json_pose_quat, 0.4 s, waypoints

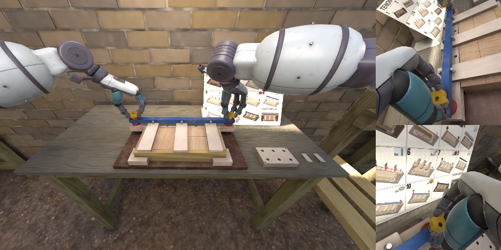R 764 -99 125, 1 0 -100, 66 -75 0, 26, tips 20 33 153, 30 82 154, 6 77 154. L 698 326 127, 0 0 -100, -53 85 0, 24, tips 24 -36 153, 31 -80 154, 5 -81 154. Camera 264 13 417, 79 12 -60, 15 -99 0
{"right": {"position": [0.764, -0.099, 0.125], "rotation": [0.001, 0.935, 0.353, 0.003], "gripper": 0.026, "thumb": [0.020, 0.033, 0.153], "index": [0.030, 0.082, 0.154], "middle": [0.006, 0.077, 0.154]}, "left": {"position": [0.698, 0.326, 0.127], "rotation": [0.000, -0.274, 0.962, 0.001], "gripper": 0.024, "thumb": [0.024, -0.036, 0.153], "index": [0.031, -0.080, 0.154], "middle": [0.005, -0.081, 0.154]}}

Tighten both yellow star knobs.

{"right": {"position": [0.765, -0.099, 0.125], "rotation": [0.000, 0.952, 0.307, 0.000], "gripper": 0.011, "thumb": [0.030, 0.060, 0.145], "index": [0.030, 0.066, 0.149], "middle": [0.007, 0.066, 0.150]}, "left": {"rotation": [-0.002, -0.229, 0.973, -0.001], "gripper": 0.009, "thumb": [0.018, -0.061, 0.144], "index": [0.030, -0.064, 0.148], "middle": [0.007, -0.071, 0.151]}}
